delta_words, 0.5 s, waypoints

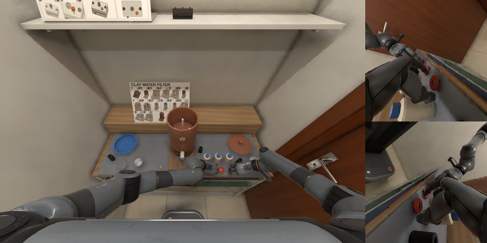R 340 826 280, -22 89 40, -95 -10 -30, 35, tips 17 11 124, 27 81 125, 6 44 75, -13 40 67. L 189 828 284, 20 89 41, -96 9 26, 34, tips 17 -11 124, 27 -81 125, 6 -44 75, -13 -41 67. Base. Head 0 50. Camera 876, 0 77 64, 100 0 0

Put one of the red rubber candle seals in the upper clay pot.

R left 2 down 18 away 2 tipaway 0 open 1i500501500m500499500r500501500 L right 1 down 16 near 1 tipaway 0 open 1t500500500i500500500m500500500r500500499 B500500500 E501500
